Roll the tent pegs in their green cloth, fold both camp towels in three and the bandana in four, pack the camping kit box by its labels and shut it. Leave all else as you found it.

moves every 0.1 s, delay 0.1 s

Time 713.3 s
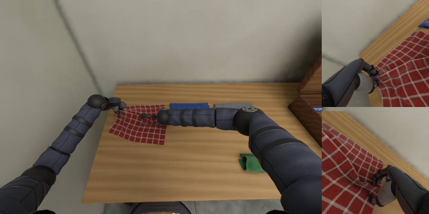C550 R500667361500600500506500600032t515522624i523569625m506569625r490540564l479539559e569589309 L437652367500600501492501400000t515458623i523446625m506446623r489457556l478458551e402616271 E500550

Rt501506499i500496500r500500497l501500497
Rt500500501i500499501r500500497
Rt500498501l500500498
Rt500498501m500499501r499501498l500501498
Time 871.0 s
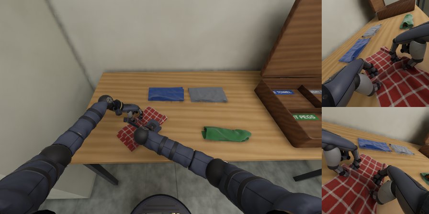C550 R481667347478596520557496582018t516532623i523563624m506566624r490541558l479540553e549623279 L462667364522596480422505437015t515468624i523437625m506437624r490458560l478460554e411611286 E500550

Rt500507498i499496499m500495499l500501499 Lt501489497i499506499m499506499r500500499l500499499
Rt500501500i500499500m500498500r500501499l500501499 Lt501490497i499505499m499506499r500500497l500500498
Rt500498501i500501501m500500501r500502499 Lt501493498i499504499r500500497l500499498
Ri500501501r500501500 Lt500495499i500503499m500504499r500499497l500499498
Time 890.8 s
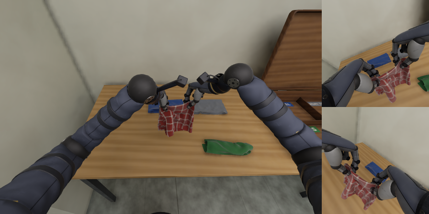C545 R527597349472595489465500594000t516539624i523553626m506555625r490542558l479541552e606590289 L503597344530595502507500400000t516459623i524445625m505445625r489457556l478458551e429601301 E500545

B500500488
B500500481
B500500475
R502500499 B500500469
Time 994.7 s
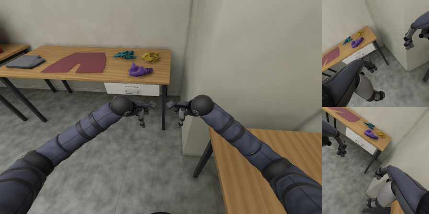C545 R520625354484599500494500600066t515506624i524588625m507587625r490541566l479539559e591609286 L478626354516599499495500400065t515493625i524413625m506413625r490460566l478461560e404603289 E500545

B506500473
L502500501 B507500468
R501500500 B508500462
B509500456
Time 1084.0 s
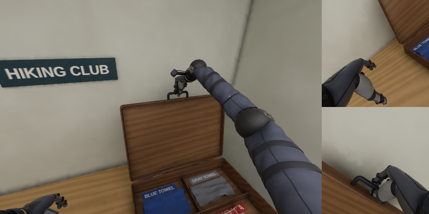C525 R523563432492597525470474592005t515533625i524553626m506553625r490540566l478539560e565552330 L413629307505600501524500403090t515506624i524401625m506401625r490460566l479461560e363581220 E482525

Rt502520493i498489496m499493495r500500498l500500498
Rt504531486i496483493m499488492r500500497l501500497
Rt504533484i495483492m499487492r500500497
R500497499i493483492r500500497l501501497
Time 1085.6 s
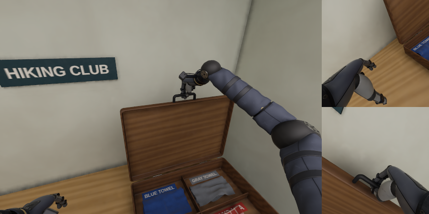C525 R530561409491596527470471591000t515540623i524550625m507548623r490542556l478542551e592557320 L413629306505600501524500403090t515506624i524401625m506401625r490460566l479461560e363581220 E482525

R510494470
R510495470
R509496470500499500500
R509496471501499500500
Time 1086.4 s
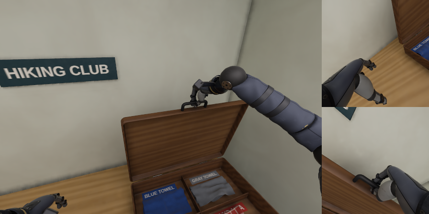C525 R538562385490595531471468590000t516539623i524549625m508548622r490543556l478542551e610560306 L413629306505600501524500403090t515506624i524401625m506401625r490460566l479461560e364581220 E482525

R510499470500499501500e518499480
R509500470501499501500
R509500470m498493497
R510501469
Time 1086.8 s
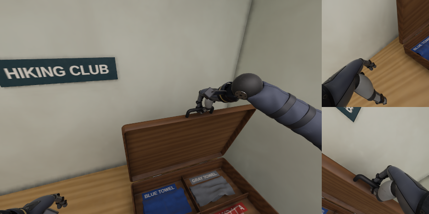C525 R542565373489594532471466590000t516539623i524549625m508548622r490543556l478542551e618561296 L413629306505600501524500403090t515506624i524401625m506401625r490460566l479461560e363581219 E482525

R509501471501500500500
R506498481
hold
R501493496
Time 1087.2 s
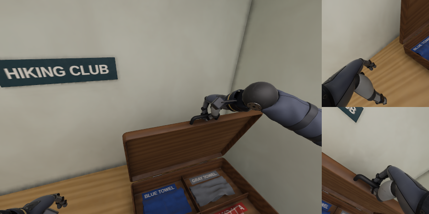C525 R544567366489594533471465589000t516539623i524549625m508547623r490543556l478542551e622561290 L413629306505600501524500403090t515506624i524401625m506401625r490460566l479461560e363581220 E482525

hold
Rt502529485i494485492m498495496
R501493497
R500493498 B499500500
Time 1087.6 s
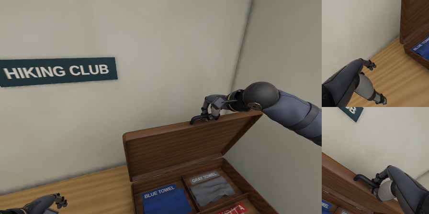C525 R544567366489594533471466589000t516539623i525549624m507547622r490543556l478542551e622561290 L413629306505600501524500403090t515506624i524401625m506401625r490460566l479461560e363581219 E482525

R500493499i494486493m499495497 B497500500
R500493500 B496500500
R500493500 B496500500
R500492501t502528486i496483492 B495500500
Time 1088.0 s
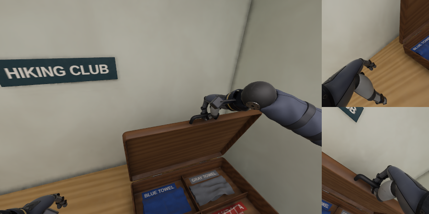C525 R544567368489594532471466589000t515540623i522550624m507548623r490543556l478542551e621561291 L413629306505600501524500403090t515506624i524401625m506401625r490460566l479461560e364581220 E482525

R500492503m498491494 B494500500
R500492503 B493500500
R499492504 B492500500
R498492505i494484492 B491500500
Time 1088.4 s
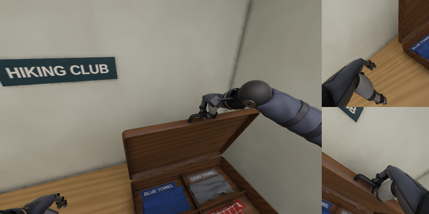C525 R543567370489594532471466590000t516539623i525549625m505547622r490543556l478542551e620561293 L413629306505600501524500403090t515506624i524401625m506401625r490460566l479461560e364581219 E482525

R498492505 B491500500
R498492506 B490500501
R498492507 B489500501
R498492507 B488500500
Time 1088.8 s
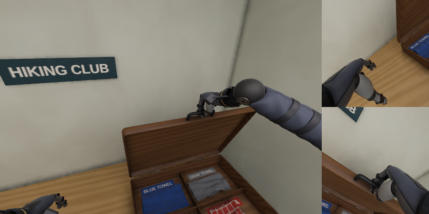C525 R541567375489594532471466590000t515539623i524549625m505547622r490543556l478542551e617561297 L413629306505600501524500403090t515506624i524401625m506401625r490460566l479461560e363581219 E482525

R497492508 B488500500
R497492509 B487500500
R497492509t501528486 B486500500
R497492510 B486500500
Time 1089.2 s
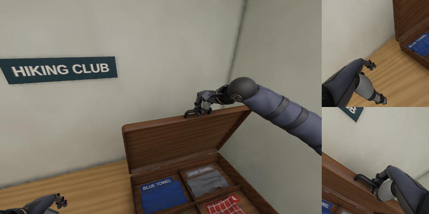C525 R540567380489594532471466590000t515539623i524549625m505547622r490543556l478542551e614562301 L413629306505600501524500403090t515506624i524401625m506401625r490460566l479461560e364581219 E482525

R496492510 B485500500
R496492511 B485500500
R496492511e492498510 B485500500
R496492512e492498510 B484500500
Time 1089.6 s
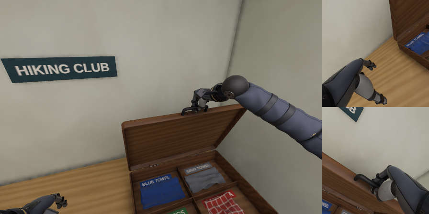C525 R538567386489594532471466590000t515539623i524549625m505547622r490543556l478542551e610562305 L413630306505600501524500403090t515506624i524401625m506401625r490460566l479461560e363581219 E482525

R496492512t500527486e491498510 B483500500
R496492512e490499511 B483500500
R496492512e490499511 B483500500
R496492513e489499510 B483500500
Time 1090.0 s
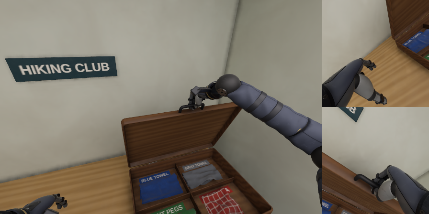C525 R535567393489594532471466590000t515539623i524549625m505547622r490543556l478542551e606562309 L413630306505600501524500403090t515506624i524401625m506401625r490460566l479461560e364581219 E482525

R496492513e489498510 B483500500
R496492513t500527487m500491494e489498510 B483500500
R496492513e489498510 B483500500
R496492513e489498510 B483500500
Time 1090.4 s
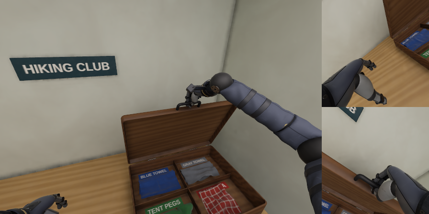C525 R533567401489594532471466590000t515539623i524549625m505546622r490543556l478542551e601562314 L413630306505600501524500403090t515506624i524401625m506401625r490460566l479461560e364581219 E482525

R496492513e488496509 Le500500501 B483500500
R496492512e488497509 B483500500
R496492512e487495508 B484500500
R496492512 B484500500
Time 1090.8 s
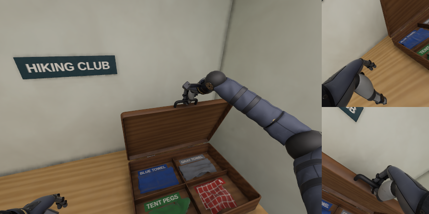C525 R531567408489594532471466590000t515539623i524549625m505546622r490543556l478542551e596561317 L413630306505600501524500403090t515506624i524401625m506401625r490460566l479461560e364581219 E482525

R496492512 B484500500
R496492511 B484500500
R496492511t499527487 B485500500
R497492510 B485500500
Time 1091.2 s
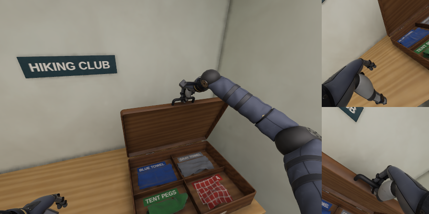C525 R529567414489594532471466590000t515539623i524549625m505546622r490543556l478542551e591561321 L413630306505600501524500403090t515506624i524401625m506401625r490460566l479461560e364581220 E482525

R497492510 B486500500
R497492509 B486500500
R497492509 B487500500
R497492508 B488500500
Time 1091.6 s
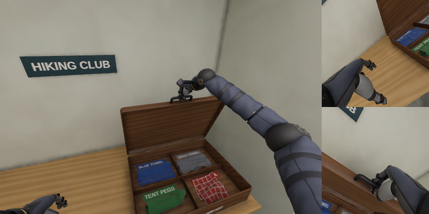C525 R527567420489594532471466590000t515539623i524549625m505546622r490543556l478542551e585560323 L413630306505600501524500403090t515506624i524401625m506401625r490460566l479461560e364581220 E482525

R497492508 B488500500
R497492507 B489500500
R498492506 B490500500
R498492505 B490500500
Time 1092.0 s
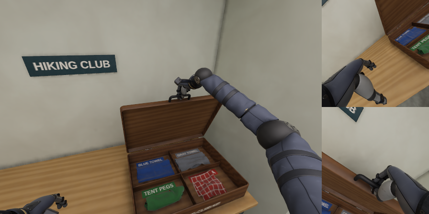C525 R525567425489594532471466590000t515539623i524549624m505546622r490543556l478542551e580559325 L413630306505600501524500403090t515506624i524401625m506401625r490460566l479461560e364581220 E482525

R498492504 B491500500
R499492503 B492500500
R499492503 B493500500
R499492502t498527487 B494500500
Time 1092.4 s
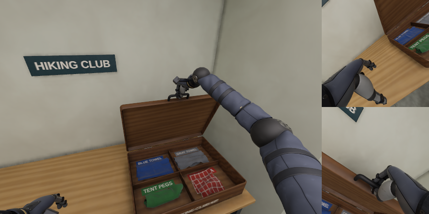C525 R524567428489594532471466590000t515539623i524549624m505546622r490543556l478542551e577559327 L413630306505600501524500403090t515506624i524401625m506401625r490460566l479461560e364581219 E482525

R499492501 B495500500
R499492500 B496500500
R500492499 B497500500
R500492498 B497500500
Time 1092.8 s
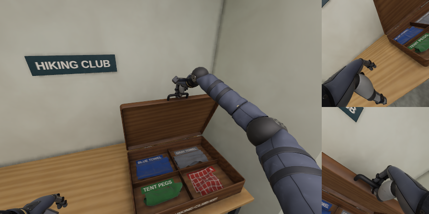C525 R524567430489594532471466590000t514539623i524549624m505546622r490543556l478542551e574558327 L413630306505600501524500403090t515506624i524401625m506401625r490460566l479461560e363581220 E482525

hold
R501492496
hold
R501492496
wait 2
R501494496500500500500 E498503
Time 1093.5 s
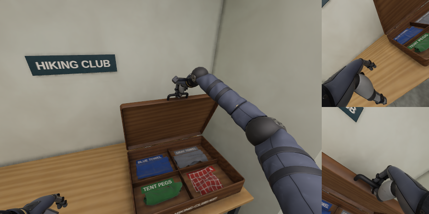C525 R524567430489594532471466590000t514539623i524549624m505546622r490543556l478542551e574558327 L413630306505600501524500403090t515506624i524401625m506401625r490460566l479461560e364581219 E482525

E484516
E467534
E457542
Rt498526487i494484492m499491493 E466534
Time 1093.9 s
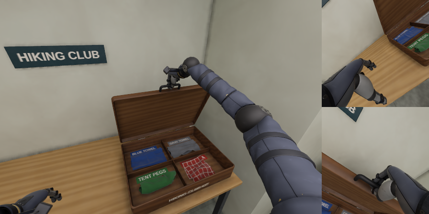C531 R502565432486594531462466586000t514539623i524549624m505546622r490543556l478542551e563555336 L405627297505600502534500406090t515506624i524401625m506401625r490460566l479461560e365579206 E476531

hold
hold
Rm499493494
hold
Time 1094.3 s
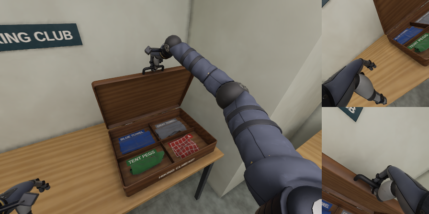C535 R488563433484594530457466584000t514539623i524549624m506546621r490543556l478542551e555554340 L401626291505600502540500408090t515506624i524401625m506401625r490460566l479461560e367577197 E472535

hold
Rm500490493
R503494495
R508497486502499500500
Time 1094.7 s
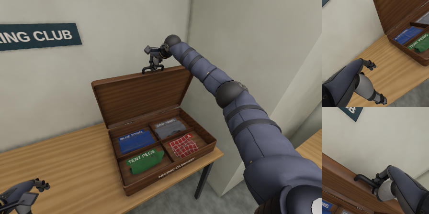C535 R488563432483594530457466584000t514540623i524549624m505546621r490543556l478542551e556554340 L401626291505600502540500409090t515506624i524401625m506401625r490460566l479461560e367577197 E472535

R514501475503499500500
R517503469
R517504469502499501500
R516505471503499501500
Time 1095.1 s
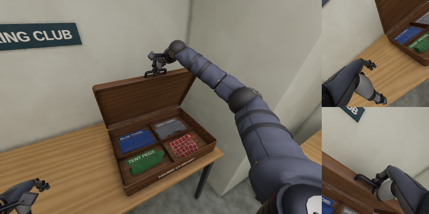C535 R493567422482593533457463582000t514539623i524549624m505546621r490543556l478542551e570560337 L401626291505600502540500409090t515506624i524401625m506401625r490460566l479461560e367577197 E472535

R516505472
R515506472502500501500
R515507472502500501500
R516508472502499500500
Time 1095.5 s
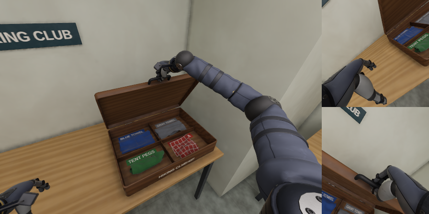C535 R499573412481591536458459581000t514539623i524548624m505546621r490543556l478542551e583564332 L401626291505600502540500409090t515506624i524401625m506401625r490460566l479461560e367577197 E472535

R516508472502499500500
R515509473502500501500e525501485
R515509473502500501500e523500485
R515510473502499500500e523499484
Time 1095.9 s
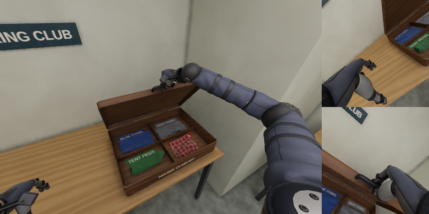C535 R504580402480590538459457580000t514539623i524548624m505546621r490543556l478542551e593566325 L401626291505600502540500409090t515506624i524401625m506401625r490460566l479461560e367577196 E472535

R515511474502499501500
R515512474502500501500t498526487i494483491
R514513474502500500500
R514513475502499500500
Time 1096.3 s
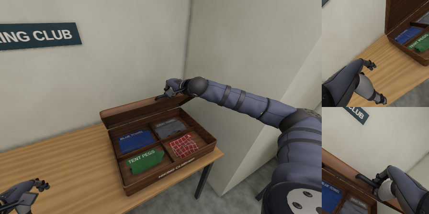C535 R508588394478589541459454579000t514539623i523548624m505546621r490543556l478542551e602566318 L401626291505600502540500409090t515506624i524401625m506401625r490460566l479461560e367577197 E472535

R514514475502499501500t500526487i496484492m500493496
R514515476502500501500
R514516476502500500500
R514516476502500500500
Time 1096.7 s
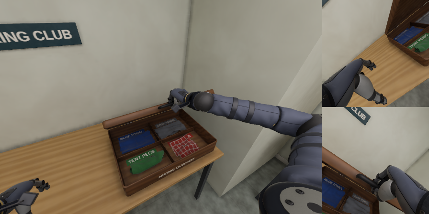C535 R512597385477587543459451577000t513540622i522549624m503546621r490543556l478542551e609566311 L401626291505600502540500409090t515506624i524401625m506401625r490460566l479461560e367577196 E472535

R514516478502500501500
R511509483t506528486i497485493
hold
hold
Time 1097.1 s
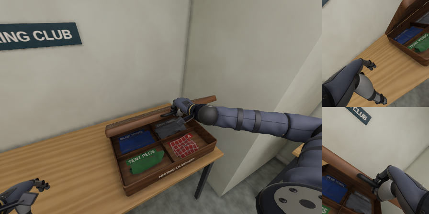C535 R515603381475586545460449576000t514541622i522550625m503546621r490543556l478542551e612565308 L401626291505600502540500409090t515506624i524401625m506401625r490460566l479461560e367577196 E472535

hold
R508504487501500500500
R511514481502500500500
R513519478502500500500
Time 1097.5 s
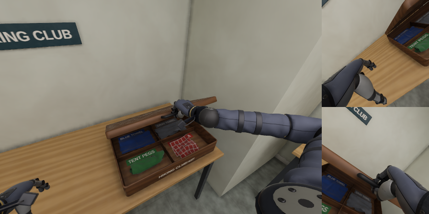C535 R517607378475585546460448575000t514541622i522550625m503546621r490543556l478542551e613564306 L401626291505600502540500409090t515506624i524401625m506401625r490460566l479461560e367577196 E472535

R513520478502500501500
R512521479502501501500
R512522480502501500500
R512523480502500500500t505528486i497482492m502492496
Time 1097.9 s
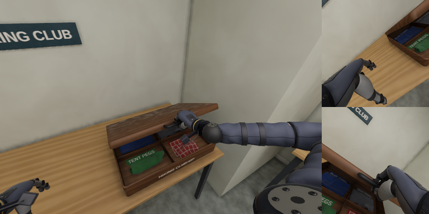C535 R520617372474584548461445574000t515542622i522550625m503546621r490543556l478542551e615564304 L401626291505600502540500409090t515506624i524401625m506401625r490460566l479461560e367577196 E472535

R511523481502500501500
R510524481502500501500
R510525481502500500500t503527486i495480490m500492495
R509526482502500500500
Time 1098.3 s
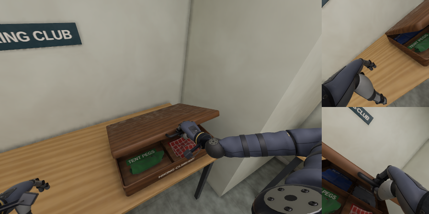C535 R523629367473581551462442572000t516542623i524551626m505545622r490543556l478542551e614567303 L401626291505600502540500409090t515506624i524401625m506401625r490460566l479461560e367577196 E472535

R509526483502500500500
R508526483502500501500i494482491
R508527484
R507528485501499500500
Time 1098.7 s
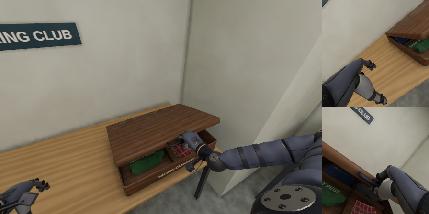C535 R525641363471579554464439571000t517542623i524550625m507545622r490543556l478542551e613572304 L401626291505600502540500409090t515506624i524401625m506401625r490460566l479461560e367577197 E472535

R507529485502499500500t502529485i494481491m498492495
R507529486502500500500
R506529487502500500500e491518503
R506530488501500500500
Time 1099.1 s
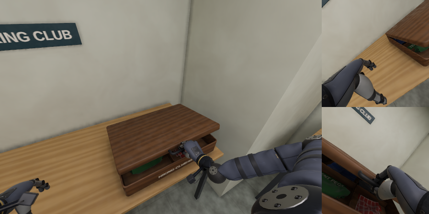C535 R526653360470577556464436568000t517542623i524551626m506544621r490543556l478542551e610580305 L401626291504600502540500409090t515506624i524401625m506401625r490460566l479461560e367577197 E472535

R505529489501500500500
R505525490501500500500
R504520491501499500500
R504517492
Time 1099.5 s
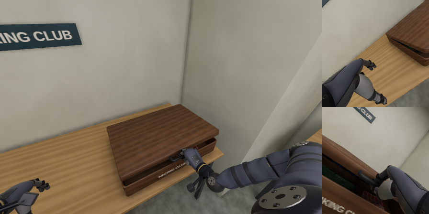C535 R527663359469575558465434567000t517543623i524551626m506544621r490543556l478542551e607587306 L401626291505600502540500409090t515506624i524401625m506401625r490460566l479461560e367577197 E472535

R503515492501500499500
R503513493
R503511493
hold
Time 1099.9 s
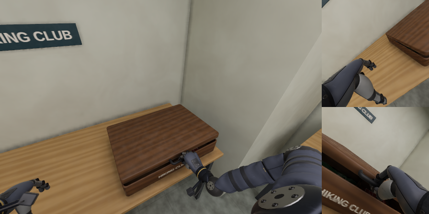C535 R527669359469575559465434566000t517543622i524551626m506544621r490543556l478542551e605591305 L401626291504600502540500409090t515506624i524401625m506401625r490460566l479461560e367577197 E472535

Ri493479490m499492495
hold
hold
R503503493500499500500
R503506493
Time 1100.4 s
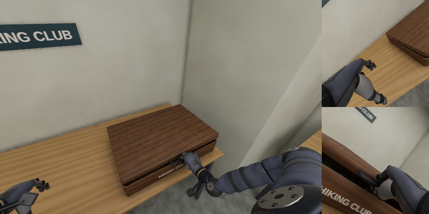C535 R527669359468574559466433566000t517542623i524551626m505543621r490543556l478542551e605591305 L401626291505600502540500409090t515506624i524401625m506401625r490460566l479461560e367577197 E472535

R503507493
R503506493500500499500
R503506493
R504506492
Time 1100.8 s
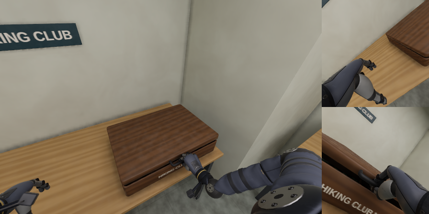C535 R527671358468574559466433566000t517542623i524551626m505543621r490543556l478542551e604593305 L401626291505600502540500409090t515506624i524401625m506401625r490460566l479461560e367577197 E472535

R504506492
R504506492500500499500
R504505492
R503505492t503527486
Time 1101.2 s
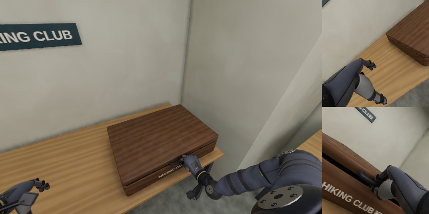C535 R528673358468574559466433566000t517543623i524551626m505543621r490543556l478542551e604594305 L401626291505600502540500409090t515506624i524401625m506401625r490460566l479461560e367577197 E472535

R503505493
R504505493
hold
hold
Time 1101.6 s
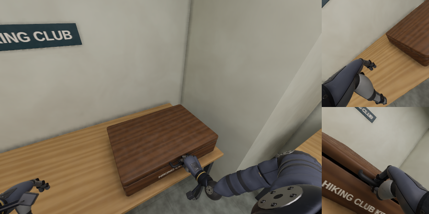C535 R528674358468574560466433566000t517542623i524551626m505543621r490543556l478542551e603595305 L401626291505600502540500409090t515506624i524401625m506401625r490460566l479461560e367577197 E472535

hold
R503503492
R503504492
R504505493
R504505493
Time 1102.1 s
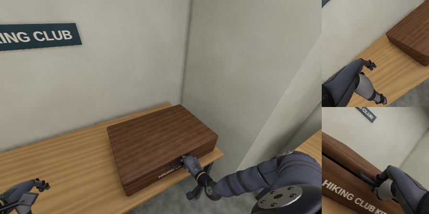C535 R528675358468574560466433566000t517542623i524551626m505543621r490543556l478542551e603596305 L401626291505600502540500409090t515506624i524401625m506401625r490460566l479461560e367577197 E472535

R504505493
R504505493
hold
R503503493
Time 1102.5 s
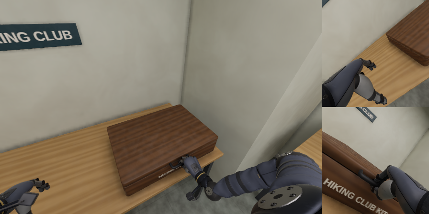C535 R528676358468574560466433566000t517542623i524551626m505543621r490543556l478542551e603597305 L401626291505600502540500409090t515506624i524401625m506401625r490460566l479461560e367577197 E472535

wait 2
R504503493
R504504493
R503504493t504527486i493478489
hold
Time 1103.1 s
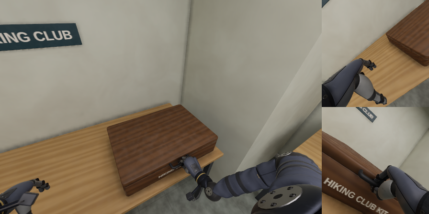C535 R528677358468574560466432566000t517543622i524551626m505543621r490543556l478542551e602597305 L401626291505600502540500409090t515506624i524401625m506401625r490460566l479461560e367577197 E472535

hold
R503505493t501514494i496488495m500497498
R504503492t499500500i500501500m500501500
R505501491t500498500i500501500m500502500
R504500491t499497500i500501500m499502500
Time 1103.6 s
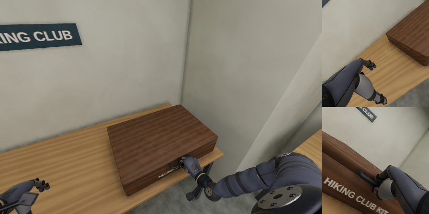C535 R528677358469574559466433566000t518542623i524554627m506544621r490543556l478542551e603597305 L401626291505600502540500409090t515506624i524401625m506401625r490460566l479461560e367577197 E472535

R504500492t499496500i499501499m500502499
Rt498491501i500509500m500510500r500499502l500499501
Rt498482502i499517498m500523501r500497503l501498505
Ri499517498m500524501r500499505l500499504
